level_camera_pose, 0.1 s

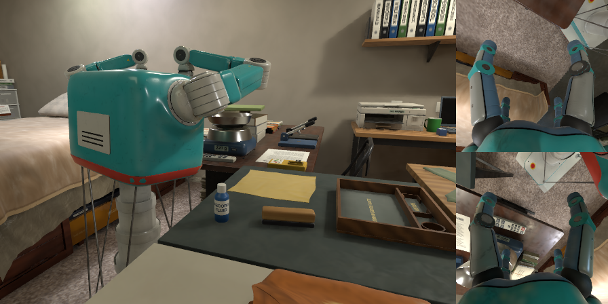R -161 107 1122, 1 100 0, -76 1 64, 126, tips 0 -73 123, 72 0 123, 0 72 123, -72 0 123. L -414 86 1399, -2 100 4, 76 4 -65, 126, tips 0 73 123, 73 0 123, 0 -73 123, -73 0 123. Base. Camera 1095, 0 23 97, 100 0 0
R460527530501600500424501564126t500500500i500500500m500500500r500500500 L397522600498600504576504435126t500500500i500500500m500500500r500500500 B500500500

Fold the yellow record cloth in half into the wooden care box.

R460527531501600500423501564126 L397522600498600503576504435126 B517499521
